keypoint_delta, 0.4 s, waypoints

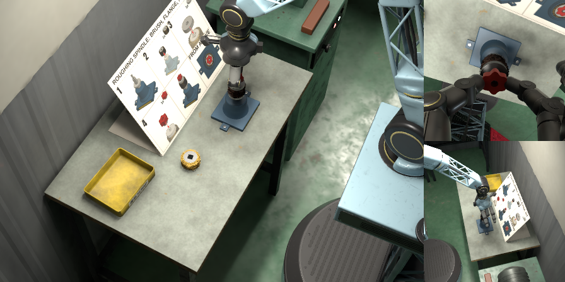R 67 1479 1153, 1 100 0, 19 0 98, 26, tips 0 -26 175, 30 95 176, 0 24 178, -30 100 174. Camera 1656, 0 85 53, 100 0 0

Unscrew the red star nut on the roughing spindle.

R499498499523500519473500483t500523491i500501500m500461481r500500500
